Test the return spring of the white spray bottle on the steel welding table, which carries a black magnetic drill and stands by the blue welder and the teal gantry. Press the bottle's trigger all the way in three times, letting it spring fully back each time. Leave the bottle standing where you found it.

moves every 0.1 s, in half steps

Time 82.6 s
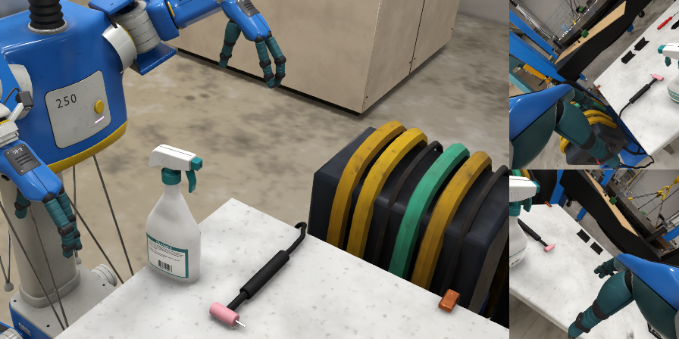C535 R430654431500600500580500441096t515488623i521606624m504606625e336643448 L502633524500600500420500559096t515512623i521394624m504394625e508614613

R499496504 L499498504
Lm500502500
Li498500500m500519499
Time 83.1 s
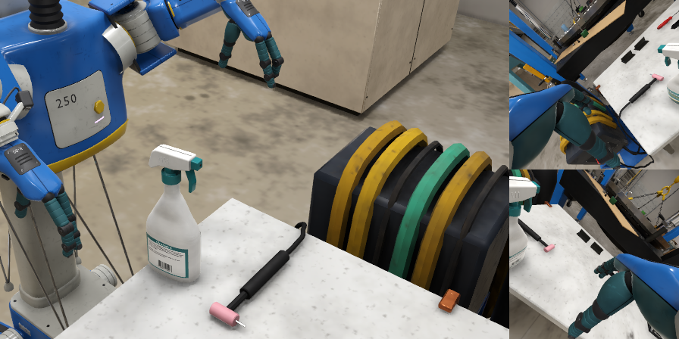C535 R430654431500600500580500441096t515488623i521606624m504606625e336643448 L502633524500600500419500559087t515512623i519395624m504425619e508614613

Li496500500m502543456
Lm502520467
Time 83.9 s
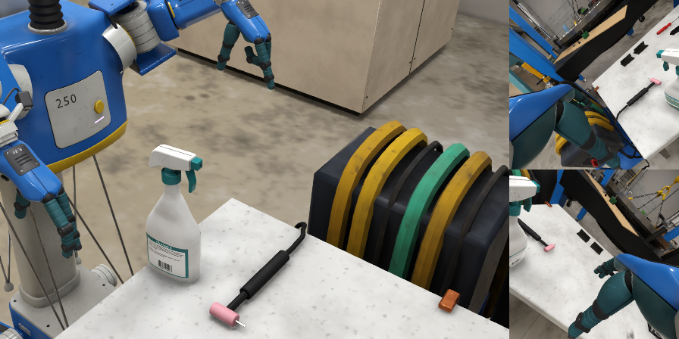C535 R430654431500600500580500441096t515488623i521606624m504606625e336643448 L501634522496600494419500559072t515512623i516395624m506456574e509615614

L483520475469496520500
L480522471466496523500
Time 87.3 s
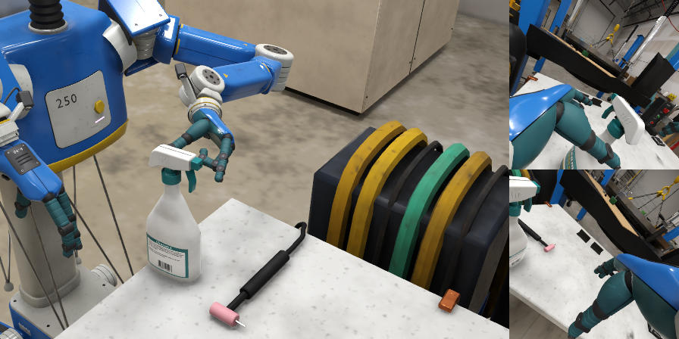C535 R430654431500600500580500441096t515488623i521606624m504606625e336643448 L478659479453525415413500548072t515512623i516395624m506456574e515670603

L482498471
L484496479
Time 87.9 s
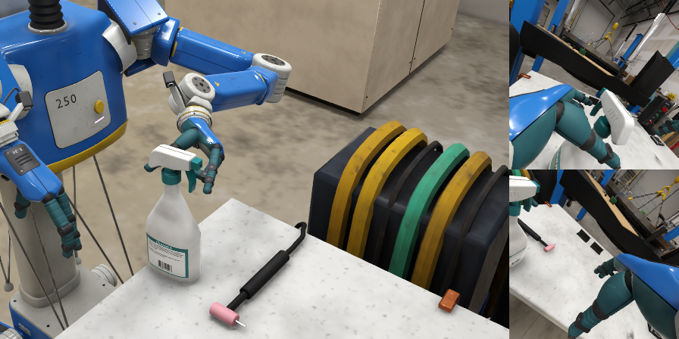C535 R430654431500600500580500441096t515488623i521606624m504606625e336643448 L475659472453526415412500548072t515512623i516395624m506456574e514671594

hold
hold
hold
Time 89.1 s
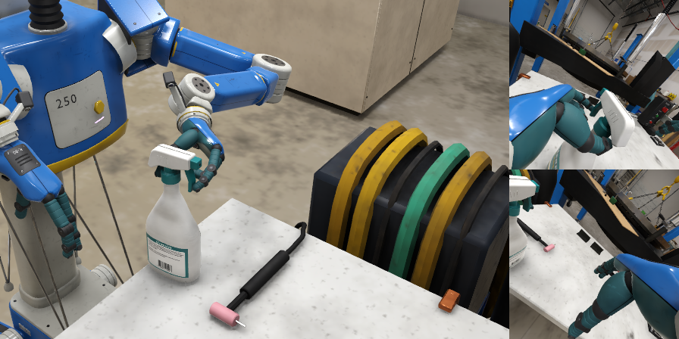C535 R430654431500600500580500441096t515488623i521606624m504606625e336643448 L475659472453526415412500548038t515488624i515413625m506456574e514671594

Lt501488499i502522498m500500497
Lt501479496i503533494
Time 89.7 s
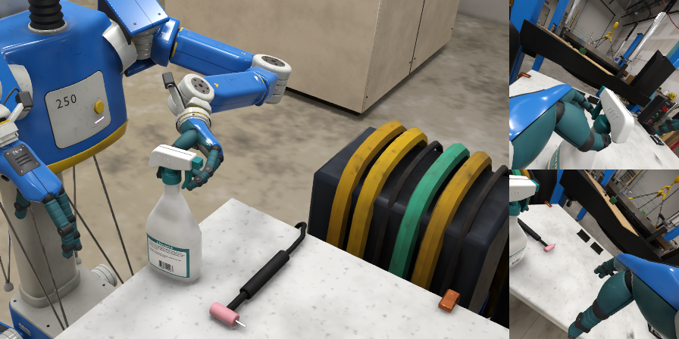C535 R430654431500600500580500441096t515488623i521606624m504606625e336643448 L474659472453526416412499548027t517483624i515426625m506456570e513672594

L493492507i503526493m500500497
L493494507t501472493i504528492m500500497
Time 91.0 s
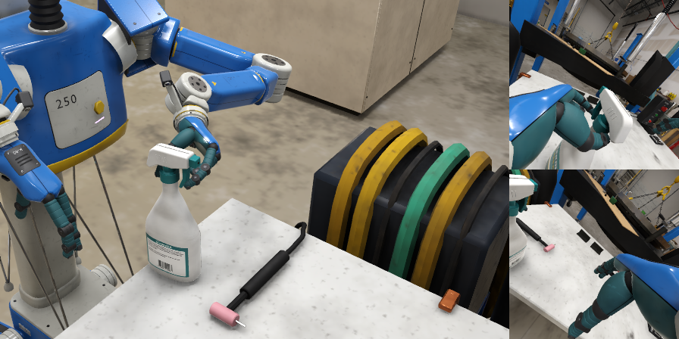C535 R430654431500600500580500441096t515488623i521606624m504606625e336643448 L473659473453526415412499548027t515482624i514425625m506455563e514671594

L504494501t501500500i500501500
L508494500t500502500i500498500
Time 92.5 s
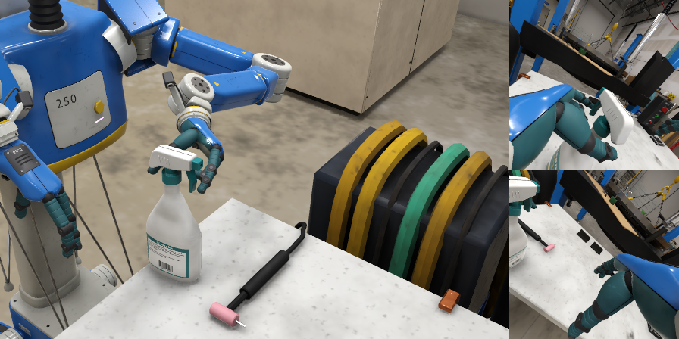C535 R430654431500600500580500441096t515488623i521606624m504606625e336643448 L475659472453526415412500548058t515503624i515404626m506457574e514671594

hold
L498498502t500487500i500511500
hold
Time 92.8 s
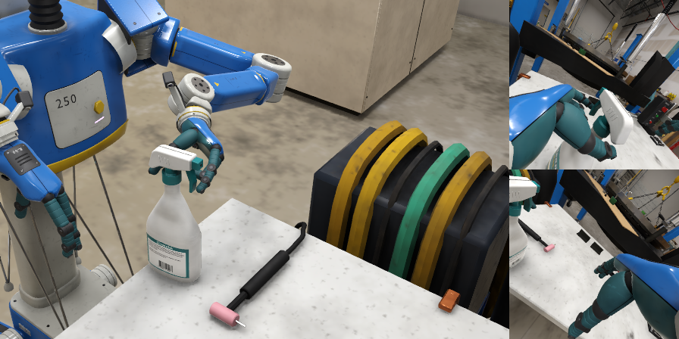C535 R430654431500600500580500441096t515488623i521606624m504606625e336643448 L474659472453526415412500548049t516498624i515409626m506457574e514671594

L498498500t500487500i500511500
L498496502t500488500i500497500
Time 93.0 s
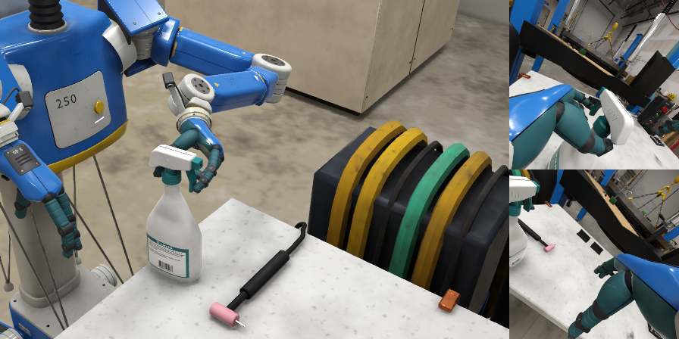C535 R430654431500600500580500441096t515488623i521606624m504606625e336643448 L475659472453526415412500548040t516490624i515413626m506457574e514671594

L497496505t500488500
L495496507t500490500
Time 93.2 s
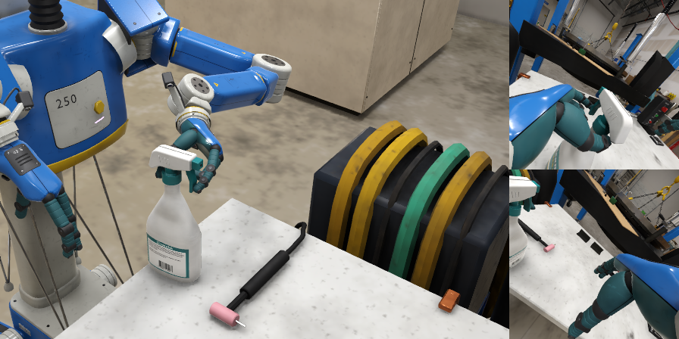C535 R430654431500600500580500441096t515488623i521606624m504606625e336643448 L474659472453526415413500548036t515484624i515409626m506457574e514671594

L495496507t500499500i500505500
L495496505t501490498i501518499m500500498
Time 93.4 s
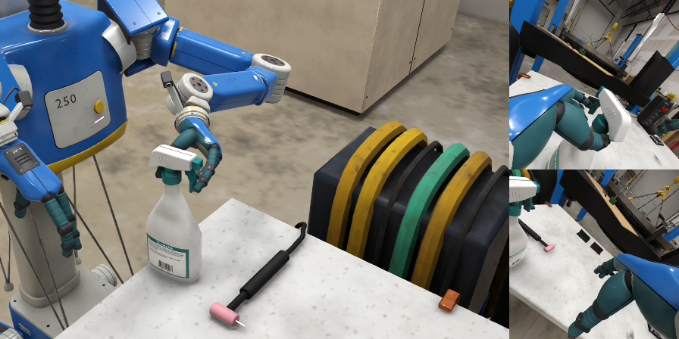C535 R430654431500600500580500441096t515488623i521606624m504606625e336643448 L474659472453526415412500548035t515484625i515409626m506457574e513671594

L495498505t502480495i502530497m500500497
L493498505t502474494i502530497m500500497
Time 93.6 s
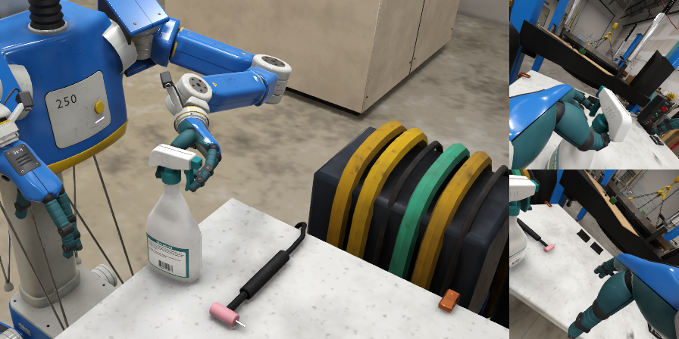C535 R430654431500600500580500441096t515488623i521606624m504606625e336643448 L473659472453526415412500548027t516480624i515419625m506457572e513671594

Lt502471492i503529495m500500497
Lt501471492i503526494m500500497
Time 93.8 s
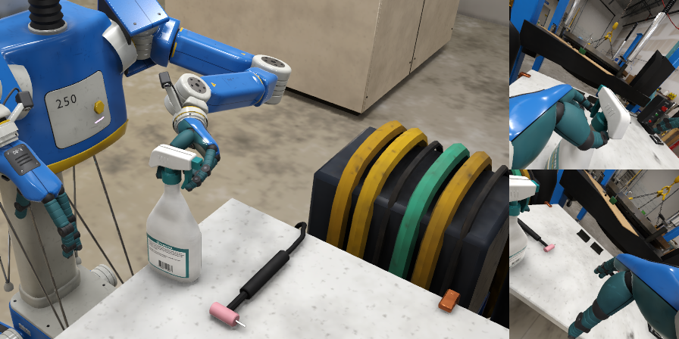C535 R430654431500600500580500441096t515488623i521606624m504606625e336643448 L473659473453526415412499548024t516478623i515421625m506457570e513672594

Lm500500497
Li503527494m500500497
Lm500500497
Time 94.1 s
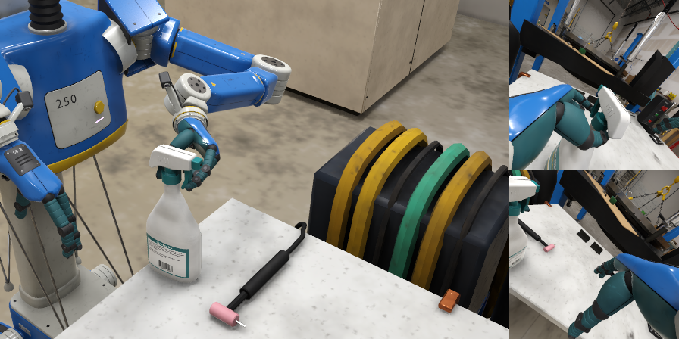C535 R430654431500600500580500441096t515488623i521606624m504606625e336643448 L473659472453526415412499548024t516478624i514421625m506457567e513672594

hold
Lm500500497
L499492506
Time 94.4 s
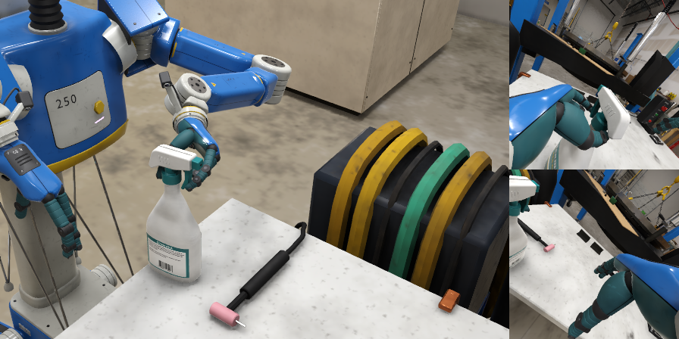C535 R430654431500600500580500441096t515488623i521606624m504606625e336643448 L473659473453526415412499548024t516478624i514421625m506457566e513672594

hold
Lm500499498
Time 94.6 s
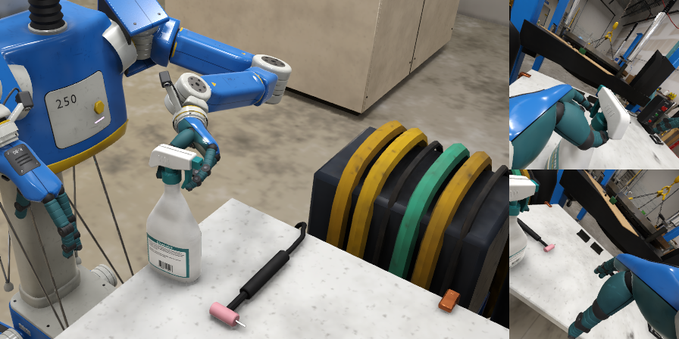C535 R430654431500600500580500441096t515488623i521606624m504606625e336643448 L473659473453526416412499548024t515478624i514421625m506456564e513671594

hold
hold
L503492504t500485497i502514498
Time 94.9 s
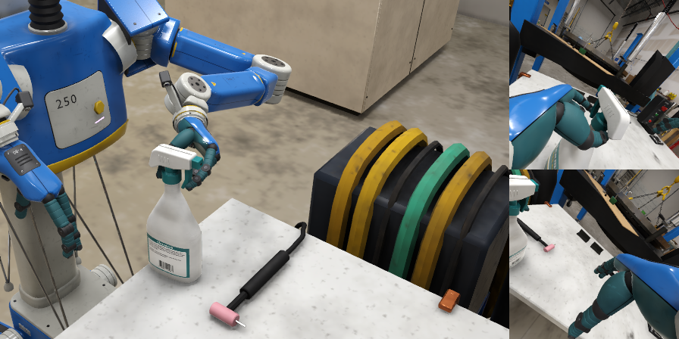C535 R430654431500600500580500441096t515488623i521606624m504606625e336643448 L473659473453526415412499548025t515478624i514421625m506456563e513671594

L506492501t501500500i500501500m500501501
L508494500t500502500i500498500
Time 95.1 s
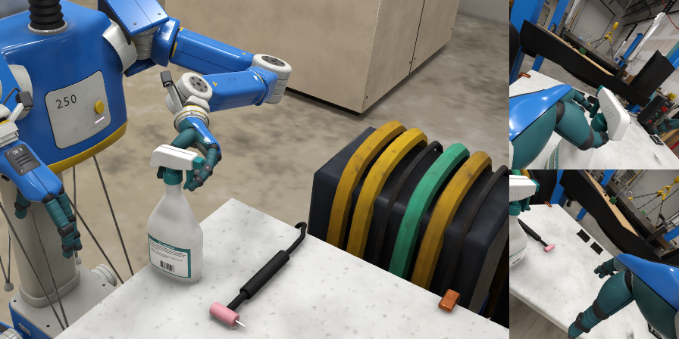C535 R430654431500600500580500441096t515488623i521606624m504606625e336643448 L474659472453526415412499548030t514481624i513416625m506456563e513671594

L506494501t501504500i501497500
Lt501510500i501495500m500500503
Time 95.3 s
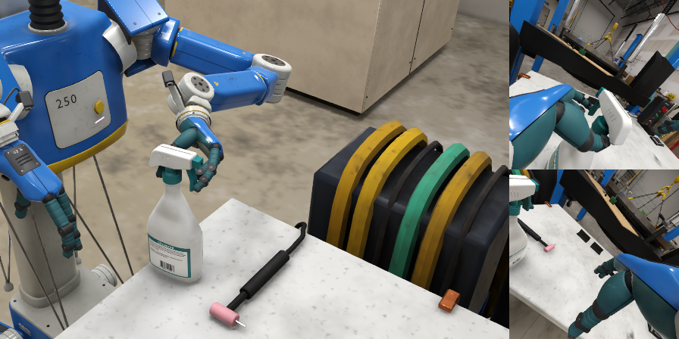C535 R430654431500600500580500441096t515488623i521606624m504606625e336643448 L474658472453525415412500548036t514486624i514412625m506457564e514671594

Lt502521499i502486500m500500506
L498498502t502523498i502484499m500500506
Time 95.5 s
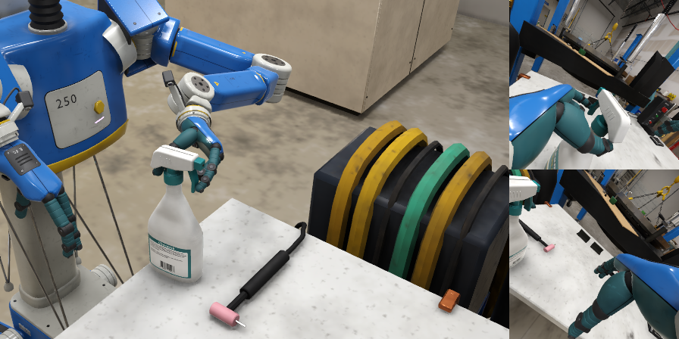C535 R430654431500600500580500441096t515488623i521606624m504606625e336643448 L474658472453525415412500548052t515497624i514403626m506457567e514671594

Lt500513500i502488499m500500506
Lt500502500i501502500m500500505
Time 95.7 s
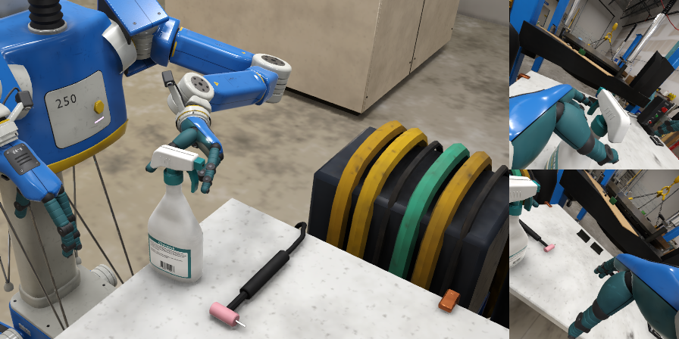C535 R430654431500600500580500441096t515488623i521606624m504606625e336643448 L474658472453525415412500548065t515507624i516396624m506457571e514671594

Li500507501m500500504
Li499507501
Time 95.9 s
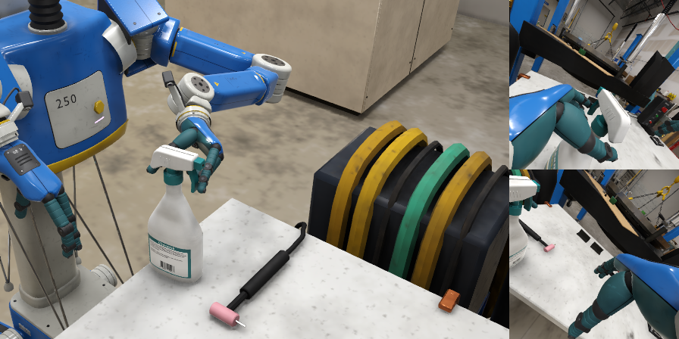C535 R430654431500600500580500441096t515488623i521606624m504606625e336643448 L474658472453525415412500548058t515504624i516404627m506457573e514671594

L498500502t500499500i499501499
L498502502i500499498
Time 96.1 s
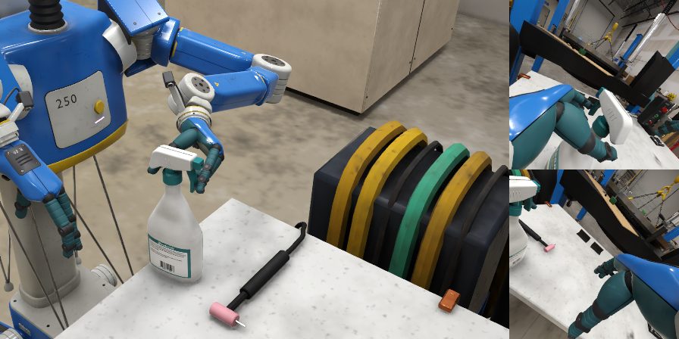C535 R430654431500600500580500441096t515488623i521606624m504606625e336643448 L475659472453525415412500548057t515503624i515406627m506457574e513671594

Li500497497
Li500498496
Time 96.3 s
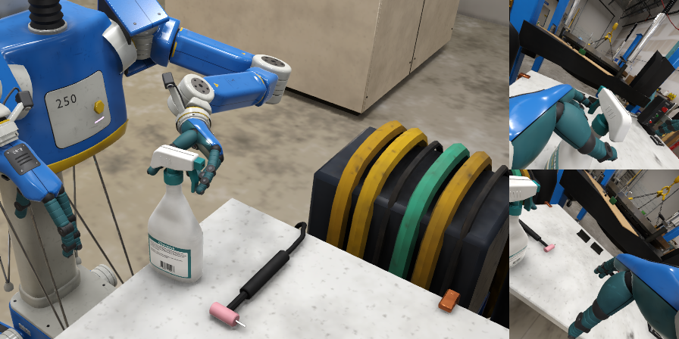C535 R430654431500600500580500441096t515488623i521606624m504606625e336643448 L474659472453526415412500548057t515503624i515405625m506457574e513672594

Li500498498
Li500499500
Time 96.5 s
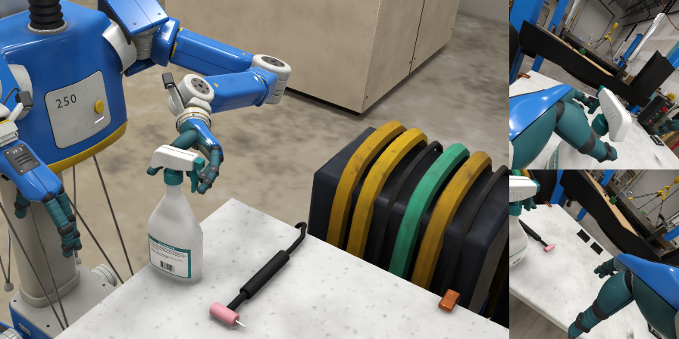C535 R430654431500600500580500441096t515488623i521606624m504606625e336643448 L474659472453526415412500548058t515503624i515404624m506457574e513672594

L501496504t500487500i500517501
L501496506i500518501
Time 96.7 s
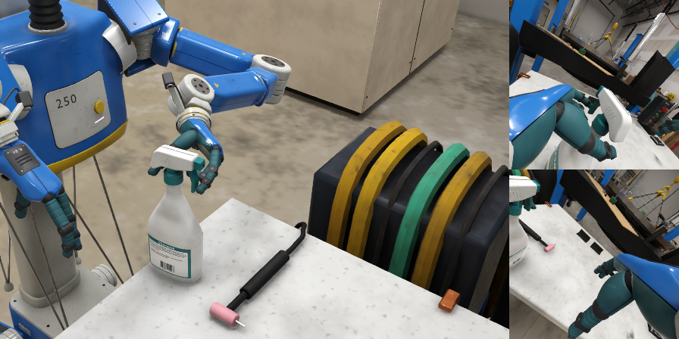C535 R430654431500600500580500441096t515488623i521606624m504606625e336643448 L475659472453526415412500548049t515498624i515411625m506457574e513672594

Lt500488500
Lt500489500i500498501
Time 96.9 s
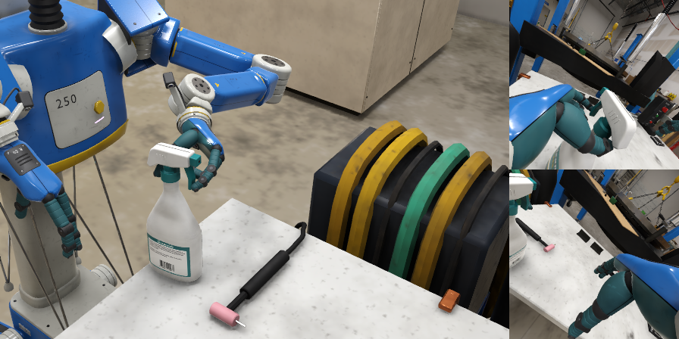C535 R430654431500600500580500441096t515488623i521606624m504606625e336643448 L475659472453526415412500548039t515492624i515418625m506457574e513672594

Lt500499500i500501500
L495496505t500491500i501514499m500500499
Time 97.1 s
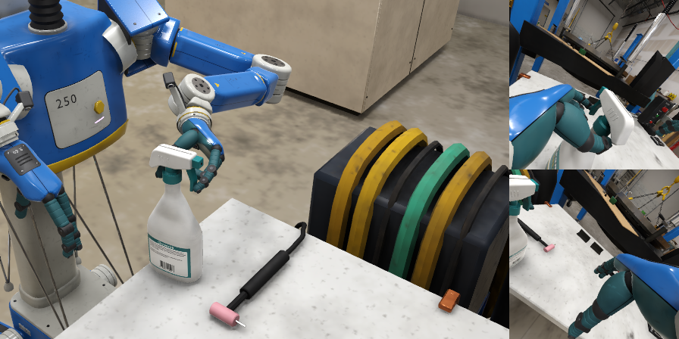C535 R430654431500600500580500441096t515488623i521606624m504606625e336643448 L475659472453526415412500548038t515489624i515414625m506457574e513672594

L493496507t501481497i502527496m500500497
L491496508t502471495i503531494e502494502
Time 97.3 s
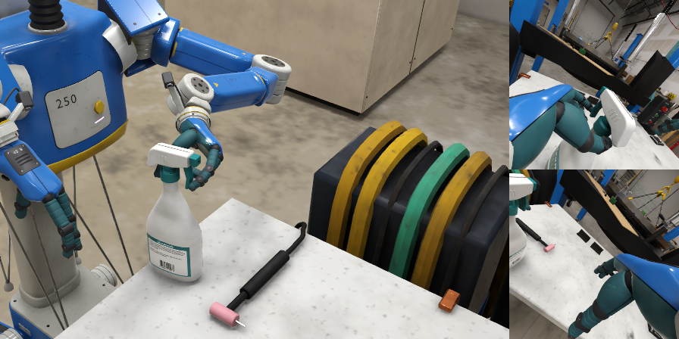C535 R430654431500600500580500441096t515488623i521606624m504606625e336643448 L474659472453526415413500548031t516486624i515423625m506457572e513672594

L493496507t502471494i503525495m500500497
L495494507t501470493i503526494m500500497
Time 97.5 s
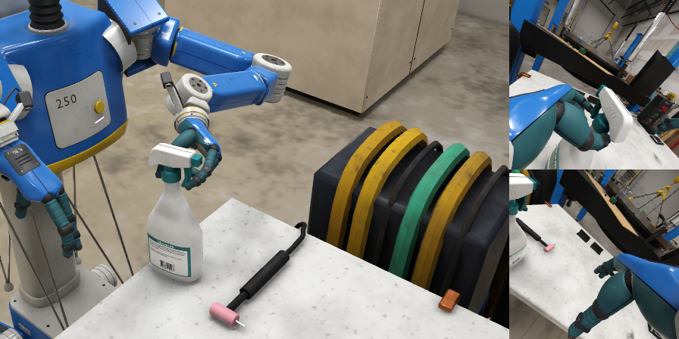C535 R430654431500600500580500441096t515488623i521606624m504606625e336643448 L473659473453526415412499548026t516482624i515425625m506457570e514671594

Lm500500497
R499496504 L497494505t501473493i504527493m500500497
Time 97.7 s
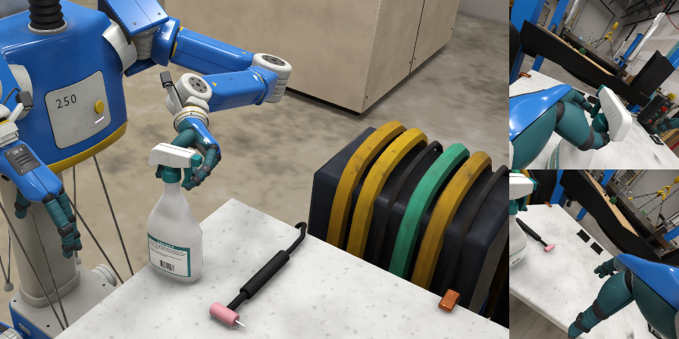C535 R430654431500600500580500441096t515488623i521606624m504606625e336643448 L473659473453526415412499548025t516481624i514425625m506457568e514671594

Li505528492m500500497
hold
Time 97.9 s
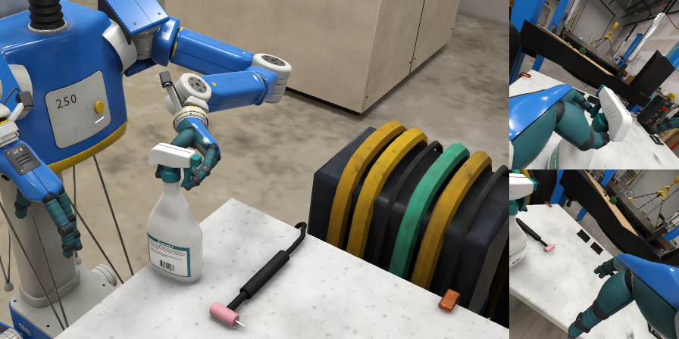C535 R430654431500600500580500441096t515488623i521606624m504606625e336643448 L473659473453526415412499548025t516481624i514425625m506457566e514671594

Lm500500497
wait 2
L499492506m500499498
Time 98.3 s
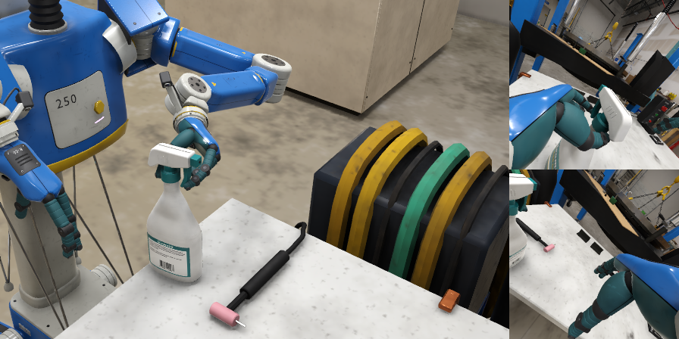C535 R430654431500600500580500441096t515488623i521606624m504606625e336643448 L473659473453526415412499548025t516481624i514425625m506457564e514671594

L499490506
hold
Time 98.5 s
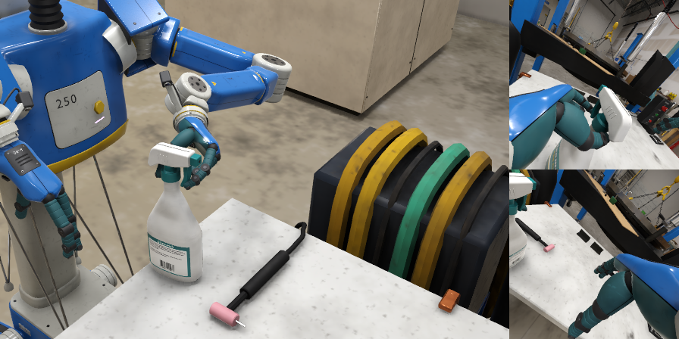C535 R430654431500600500580500441096t515488623i521606624m504606625e336643448 L473659473453526415412499548025t515481624i514425625m506456563e514671594

hold
hold
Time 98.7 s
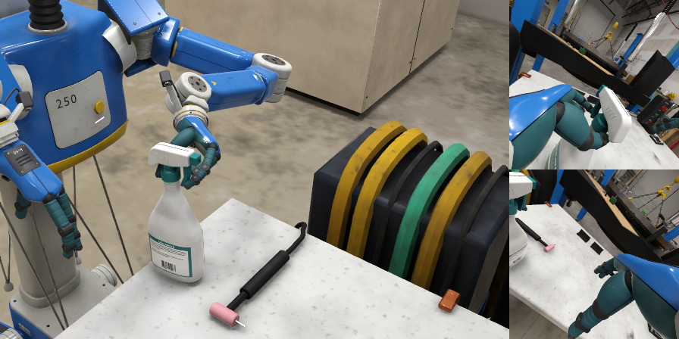C535 R430654431500600500580500441096t515488623i521606624m504606625e336643448 L473659473453526415412499548025t514481624i514425625m506456563e514671594

L503494504t502480495i503522495
L506494501t501493499i501507499
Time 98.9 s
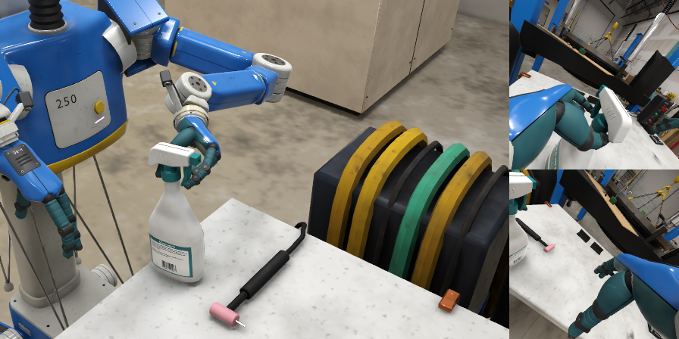C535 R430654431500600500580500441096t515488623i521606624m504606625e336643448 L473659473453526415412499548026t514481624i514425625m506456563e514671594

L508494500t500501500i500499500
L506494501t500503500i500497500
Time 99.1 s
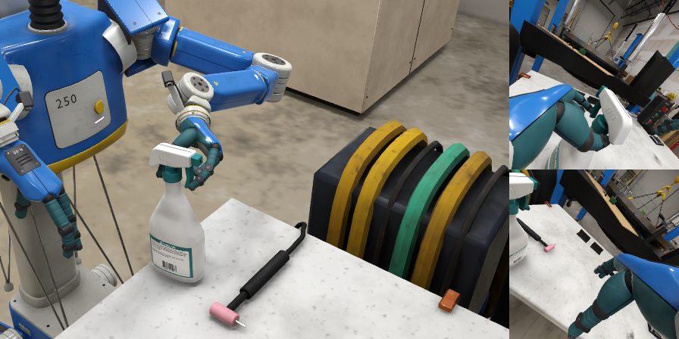C535 R430654431500600500580500441096t515488623i521606624m504606625e336643448 L474659472453526415412500548033t513486624i513419625m506456563e514671594

Lt501503500i501498500
Lt502512500i501490500m500501505
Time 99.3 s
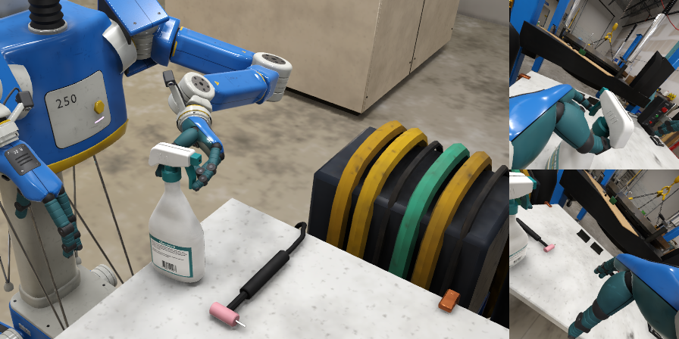C535 R430654431500600500580500441096t515488623i521606624m504606625e336643448 L475658472453525415412500548038t513489624i514415625m506456563e514670595

Lt503526498i502480499m500500506
Lt503528496i503475496m500500506
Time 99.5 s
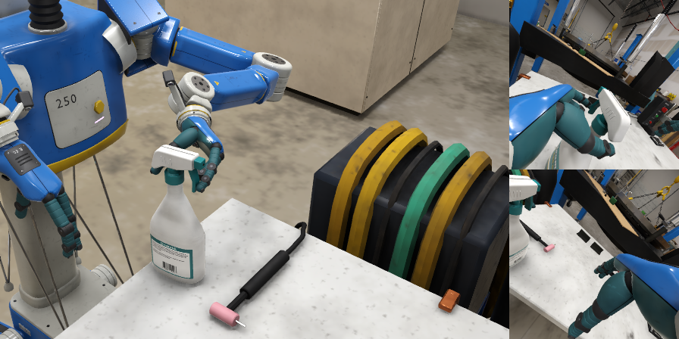C535 R430654431500600500580500441096t515488623i521606624m504606625e336643448 L475658472453525415412500548060t515504624i514401625m506456568e514670595

Lt501516498i504478494m500500506
L500498502t500504499i502491497m500500505
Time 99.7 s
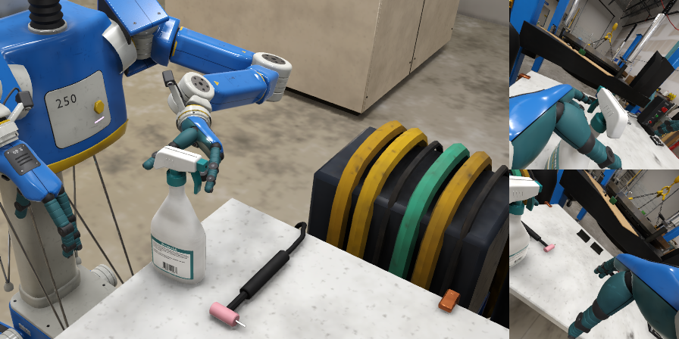C535 R430654431500600500580500441096t515488623i521606624m504606625e336643448 L474658472453525415412500548077t516515622i517388621m506456571e514670595

L507498513t499498501i499502501m500500504
L516498529i498507503
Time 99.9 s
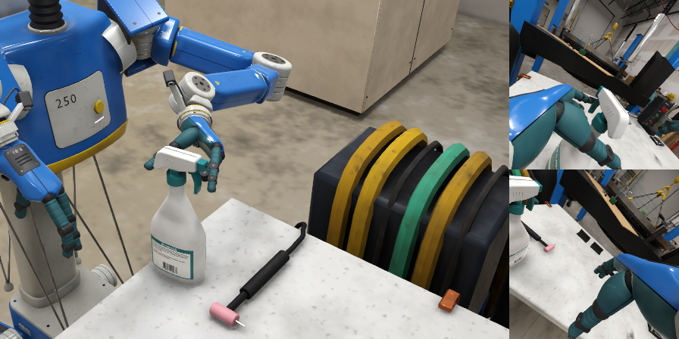C535 R430654431500600500580500441096t515488623i521606624m504606625e336643448 L475658474453526415412500548075t515513623i516390622m506456573e514670595

L529496553m500500501
L541492571e513480587
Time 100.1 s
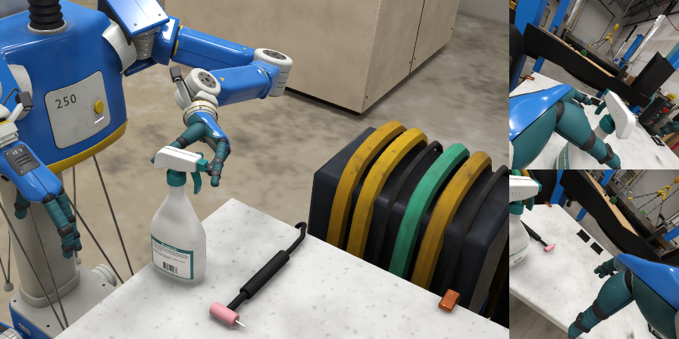C535 R430654431500600500580500441096t515488623i521606624m504606625e336643448 L478658479453526415412500548073t515513623i515394623m506456574e515670600

L549486584e510468602
L550478586e505458609
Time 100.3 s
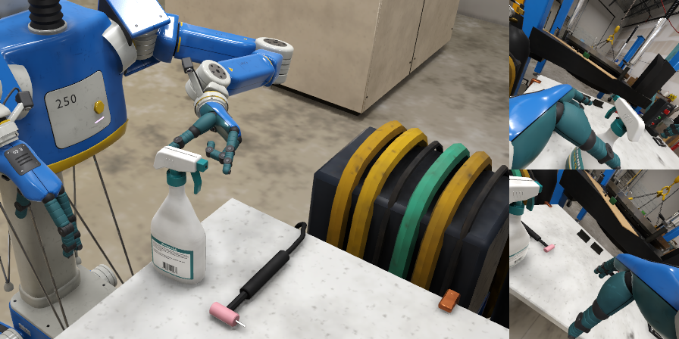C535 R430654431500600500580500441096t515488623i521606624m504606625e336643448 L483657487453525415412500548072t515513623i515394624m506456574e516667611

L541474575
L532472561
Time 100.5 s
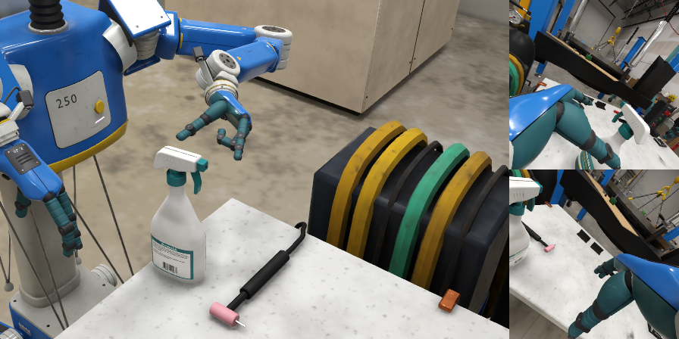C535 R430654431500600500580500441096t515488623i521606624m504606625e336644448 L487655494453525415412500548072t515513623i515394624m506456574e515663621

L520480539
L510490518
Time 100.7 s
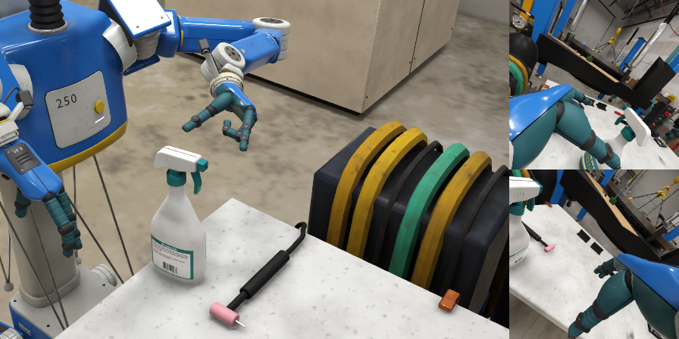C535 R430654431500600500580500441096t515488623i521606624m504606625e336644448 L489653498453525415412500548072t515513623i515394624m506456574e515660626

hold
hold
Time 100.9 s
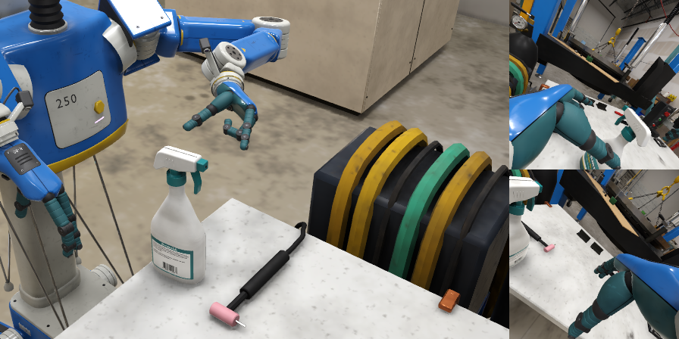C535 R430654431500600500580500441096t515488623i521606624m504606625e336644448 L489653498453525415412500548072t515513623i515394624m506456574e515660627

hold
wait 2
L500500502
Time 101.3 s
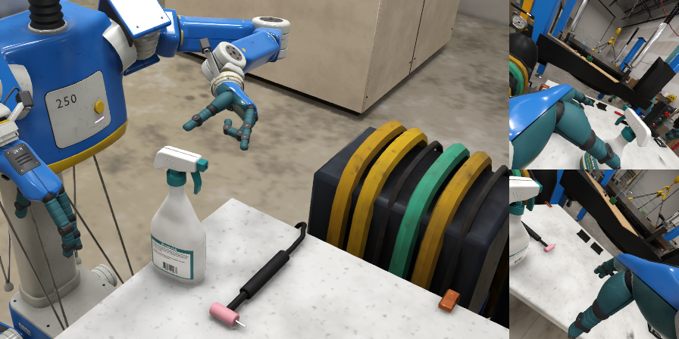C535 R430654431500600500580500441096t515488623i521606624m504606625e336644448 L489653498453526415412500548072t515513623i515394624m506456574e515660627

L500500500
hold
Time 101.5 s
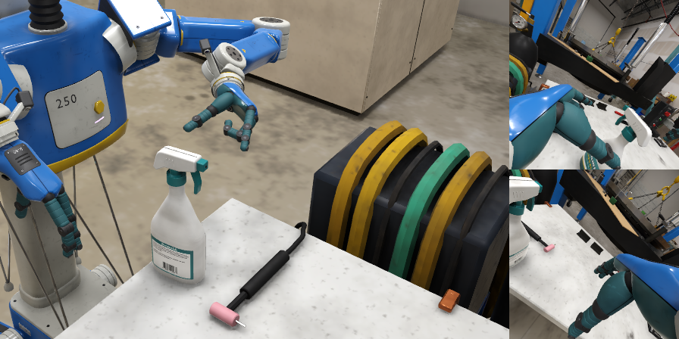C535 R430654431500600500580500441096t515488623i521606624m504606625e336644448 L489653497453526415412500548072t515513623i515394624m506456574e515660627

hold
hold
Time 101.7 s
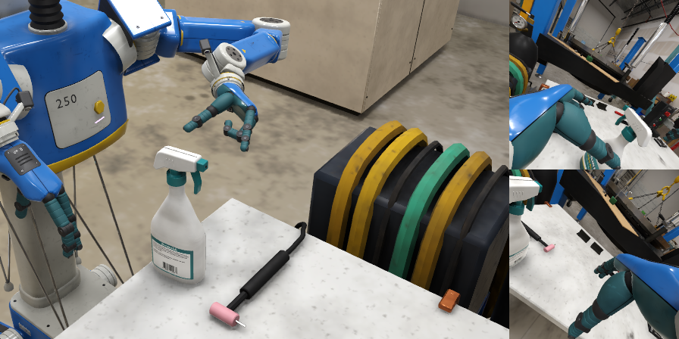C535 R430654431500600500580500441096t515488623i521606624m504606625e336644448 L489653497453526415412500548072t515513623i515394624m506456574e515660627

hold
hold
